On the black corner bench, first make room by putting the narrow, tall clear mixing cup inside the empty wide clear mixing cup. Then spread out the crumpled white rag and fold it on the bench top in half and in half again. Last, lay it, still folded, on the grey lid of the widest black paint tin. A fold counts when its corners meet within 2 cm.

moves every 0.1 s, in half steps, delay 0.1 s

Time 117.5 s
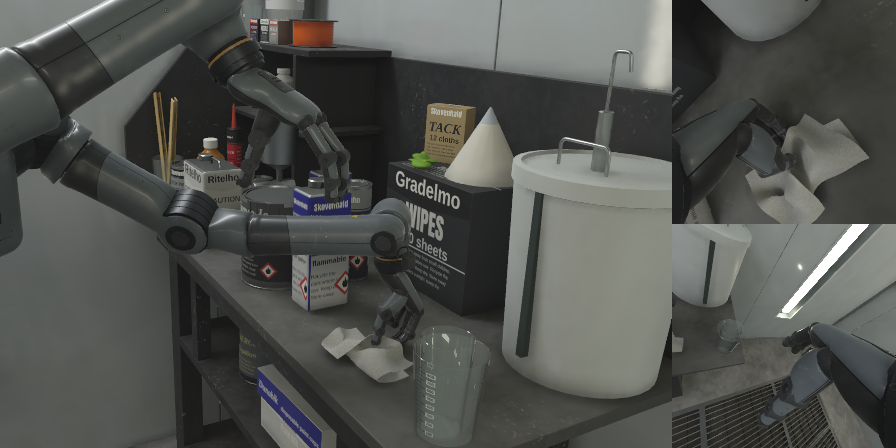C517 R488548450500600501597500474096t517487622i529606623m506607625r482607621e412529389 L527640534458587476424451457018t517470624i525436624m506436624r487459567e438588535

L500460500517500470500t500508500i501492500m500493500
L494462496517498470500t500511500i501489500m500490500
L485468492516488477500
L479476488515476484500
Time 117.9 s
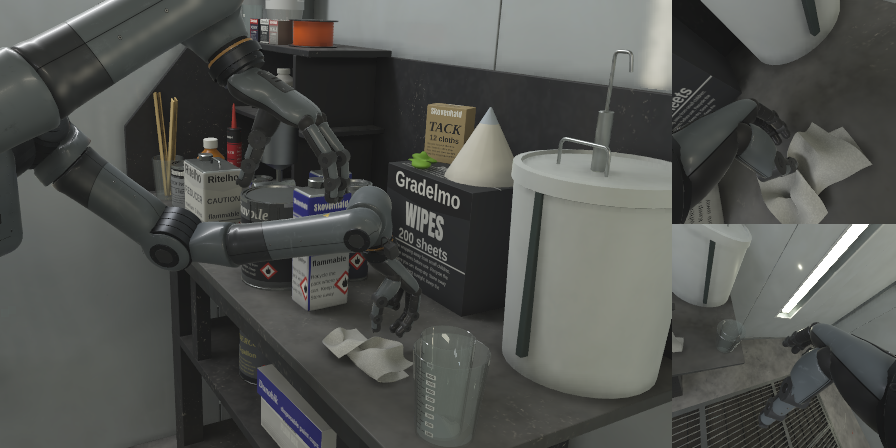C517 R488548450500600501597500474096t517487622i529606623m506607625r482607621e412529389 L527632534477596486417474451035t516479624i526427624m506428624r487459567e431597539

L474484482515470489500
L467488478515470489500
L465488477515470489500
L463488478515468490500e481518489
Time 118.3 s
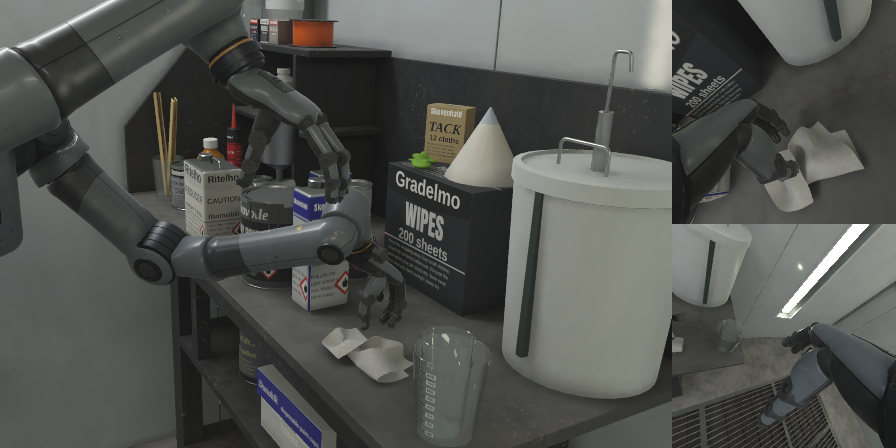C517 R488548450500600501597500474096t517487622i529606623m506607625r482607621e412529389 L522629531490599493428488432040t516482624i526425624m506425624r487459567e424604537

L463490478515468490500
L465490477515470489500
L465490477515470489500
L465490477513468489500
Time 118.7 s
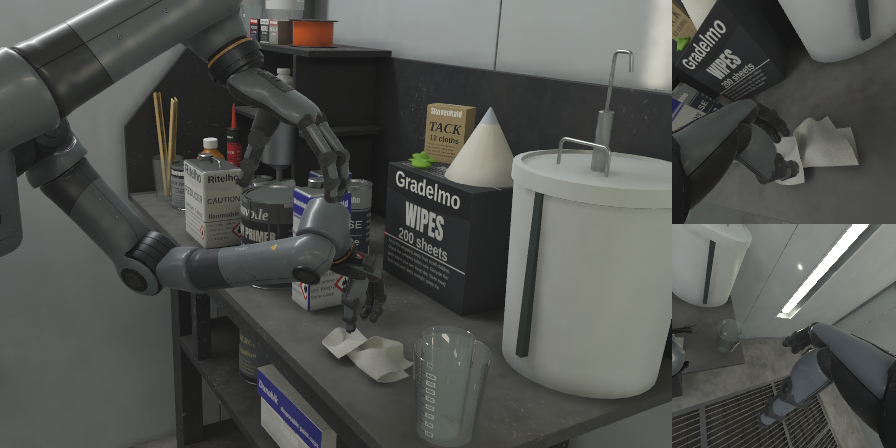C517 R488548450500600501597500474096t517487622i529606623m506607625r482607621e412529389 L514627526499600503445502416040t516482624i526425624m506425624r487459567e420608534

L467488478514470491500
L470490479514474491500
L482494486508484494500
hold
